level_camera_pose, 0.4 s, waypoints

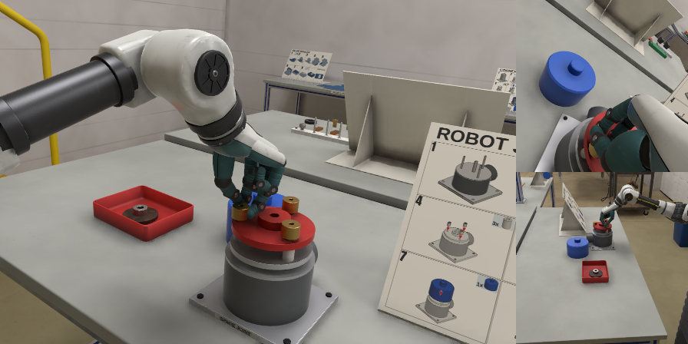R -7 240 522, 0 100 2, 66 -1 75, 0, tips 31 59 112, 24 58 124, 2 55 122, -10 43 56, -22 42 50. Base. Camera 387, 3 33 94, 100 -8 0
R498560380500600502566499575000t500500500i500500500m500500500r500500500l500500500 B500500500

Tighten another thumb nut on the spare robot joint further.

R498560380500600501566499575000t489508497i497483494m503487494l501500500
